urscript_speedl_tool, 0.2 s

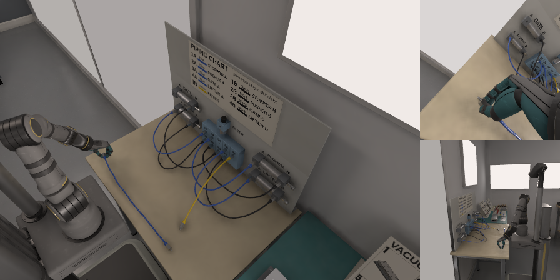R -469 1017 792, -6 100 -2, 88 6 47, 8, tips 13 27 104, 16 48 106, 4 48 105. Base. Camera 1058, 0 75 66, 100 -1 0

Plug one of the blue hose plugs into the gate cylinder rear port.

speedl(in_tool([0.014, 0.008, -0.010, 0.00, 0.04, 0.12]), a=5)
rq_move(255)
set_thumb([0.000, 0.000, 0.000])
set_index([0.000, 0.000, 0.000])
set_middle([0.000, 0.000, 0.000])
set_base([0.000, 0.000, 0.00])
